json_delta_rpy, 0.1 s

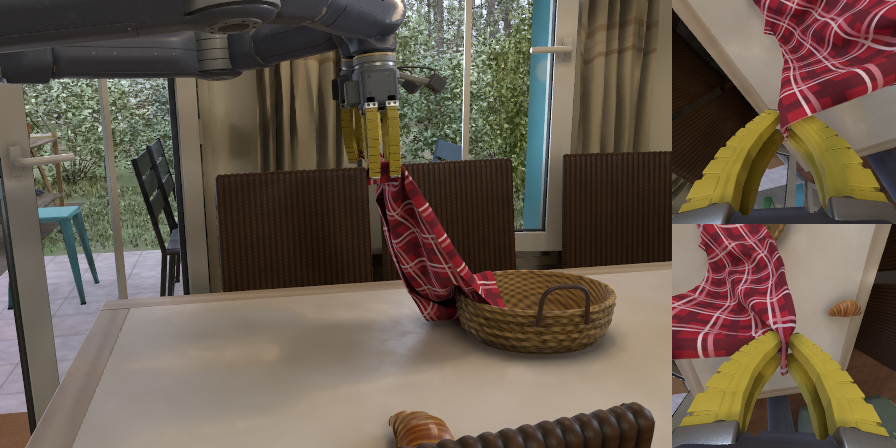R 693 40 1069, 5 -15 -99, -7 -99 15, 1. L 693 224 1069, 5 10 -99, -42 -90 -11, 0. Camera 503 -939 1225, 11 97 -22, 99 -12 -2

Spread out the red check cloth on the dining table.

{"right": {"position": {"x": 1.9, "y": -4.6, "z": 16.7}, "rotation": {"roll": -0.4, "pitch": -0.2, "yaw": 0.9}}, "left": {"position": {"x": 2.0, "y": -4.3, "z": 16.5}, "rotation": {"roll": 0.4, "pitch": 0.0, "yaw": 0.1}}}
